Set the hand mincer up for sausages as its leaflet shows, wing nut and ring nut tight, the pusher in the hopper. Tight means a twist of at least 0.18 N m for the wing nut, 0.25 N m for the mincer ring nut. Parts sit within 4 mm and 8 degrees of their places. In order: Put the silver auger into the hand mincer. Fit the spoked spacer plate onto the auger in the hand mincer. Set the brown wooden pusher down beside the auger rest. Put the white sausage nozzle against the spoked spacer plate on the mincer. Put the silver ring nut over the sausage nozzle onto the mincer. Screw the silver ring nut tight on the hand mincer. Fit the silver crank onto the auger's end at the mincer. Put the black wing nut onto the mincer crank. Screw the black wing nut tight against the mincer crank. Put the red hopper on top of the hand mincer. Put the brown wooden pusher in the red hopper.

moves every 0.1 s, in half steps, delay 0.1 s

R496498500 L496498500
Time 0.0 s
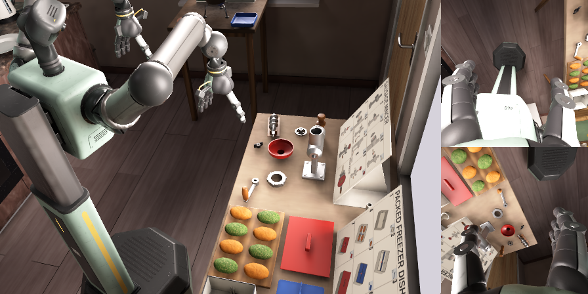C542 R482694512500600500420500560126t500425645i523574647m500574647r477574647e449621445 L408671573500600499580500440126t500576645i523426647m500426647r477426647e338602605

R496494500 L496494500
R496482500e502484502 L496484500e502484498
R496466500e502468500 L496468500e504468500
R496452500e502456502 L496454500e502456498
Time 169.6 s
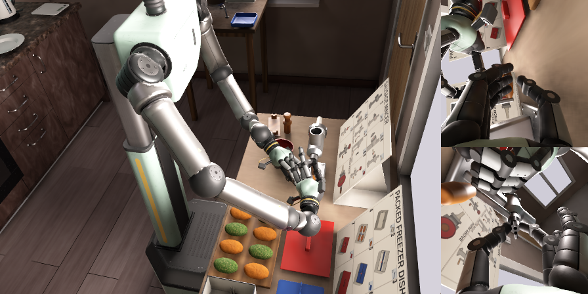C542 R553750498522491597429430509011t500486644i523579644m500515646r477580645e470699442 L544774503553534422481594528005t500513645i523489647m500489647r477489647e476732628

hold
R499498502
hold
hold
hold
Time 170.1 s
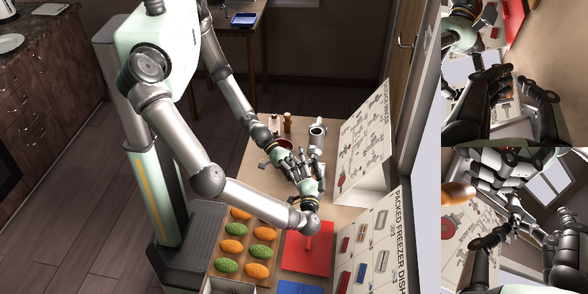C542 R554750498522491597429430509011t500486644i523579644m500515646r477580645e471699442 L544774503553534422481594528005t500513645i523489647m500489647r477489647e476732628

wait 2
R497496503505500517500
R497498503511500541500 L499500504
R495498505518502561500
R495498505523502581500
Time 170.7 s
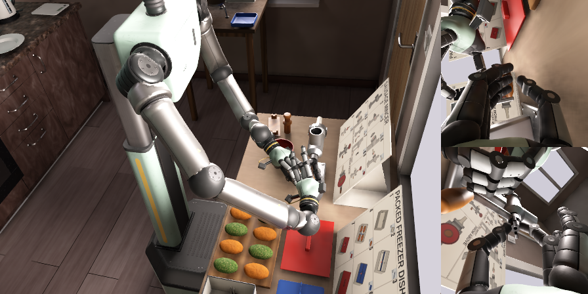C542 R554750498523491597440420507011t500486644i523579644m500515646r477580645e470699442 L544774503553534422481594528005t500513645i523489647m500489647r477489647e476732628

R495498505529500594500
R495498505531500601500
R495498505532500605500
R495498505530500604500
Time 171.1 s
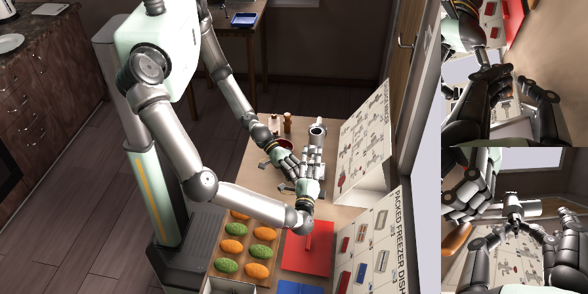C542 R553750498530490595505401487011t500486644i523579644m500515646r477580645e465701440 L544774503553534422481594528005t500513645i523489647m500489647r477489647e476732628

R497496505530502606500
R497496505529502600500
R497498505523500581500
R497498505518500559500
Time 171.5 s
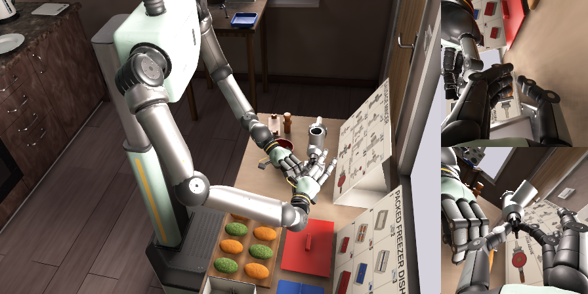C542 R553750498537495593572439468011t500487644i523579644m500515646r477580645e459704440 L544774503553534422481594528005t500513645i523489647m500489647r477489647e476732628

R497500505513500542500
R497500505510500530500
R499500504505500517500
R499500504
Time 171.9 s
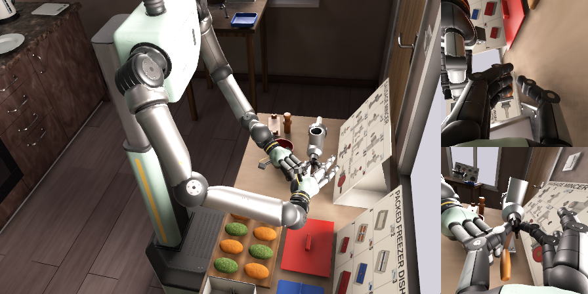C542 R553750498538498592589473463011t500487644i523579644m500515646r477580645e458705440 L544774503553534422481594528005t500513645i523489647m500489647r477489647e476732628

hold
hold
R499498502500500500500
hold
hold
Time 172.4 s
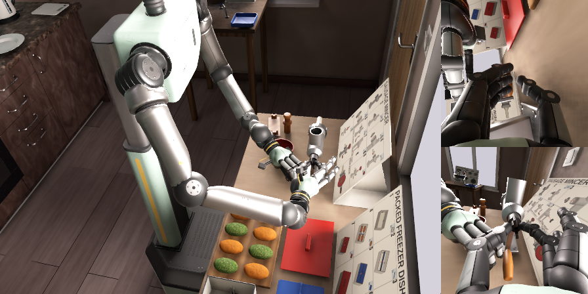C542 R553749498538499593590475463011t500487644i523579644m500515646r477580645e458705440 L544774503553534422481594528005t500513645i523489647m500489647r477489647e476732628

hold
R499498502500500500500
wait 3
Rt500509496i500499501m500484493r500499500
R499500504498500499500t500502499i500499500m500495498
Rt500499500i500500499m500501500r500501500
R499496504499500496500i500501500r500501500
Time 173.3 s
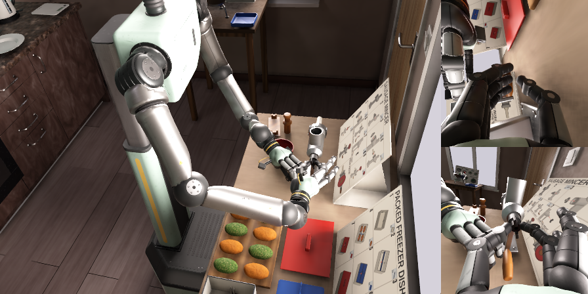C542 R553750498538499593589474463012t500486644i523578645m500517646r477579645e459705440 L544774503553534422481594528005t500513645i523489647m500489647r477489647e476732628

R507476496495490489500t500499500i500501500
R517454487490480480500t500499500m500500499
R527452485489484474500t500497500m500503500
R532464489489494474500t500493499i500509495m500507500r500508495
